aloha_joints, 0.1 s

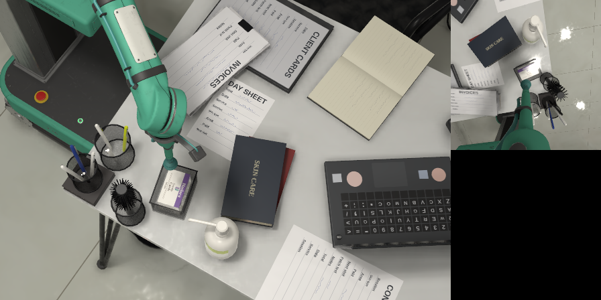R joints 32 29 13 68 -24 84 -56, 596 -330 199, -1 1 -100, 0 -100 -1, 40. Torso joints 505. Camera 968 -731 1686, -18 31 -93, 85 53 2
[0.553, 0.510, 0.231, 1.180, -0.420, 1.463, -0.976, 1.00, 0.505]

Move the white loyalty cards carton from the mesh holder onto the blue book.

[0.559, 0.544, 0.275, 1.184, -0.379, 1.343, -0.937, 1.00, 0.505]
